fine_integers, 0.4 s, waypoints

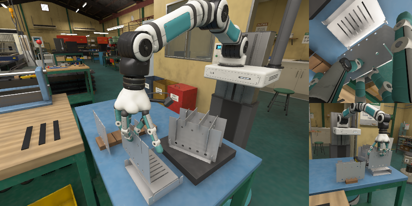R 805 90 171, 9 -1 -100, 99 -6 9, 0, tips 0 -5 146, 98 -32 141, 6 7 147, -6 7 148, -90 -29 145. Base. Camera 979 422 427, -57 -73 -38, -79 62 0
80511,9027,17096,22383,20968,924,0,0,-518,14589,9769,-3207,14146,579,708,14742,-581,712,14751,-8952,-2921,14475,0,0,0

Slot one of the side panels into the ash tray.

80770,11981,16433,22391,20991,986,521,0,1174,13461,9957,-3295,13976,-551,-749,13594,552,-744,13600,-9027,-2934,14463,1,0,-2
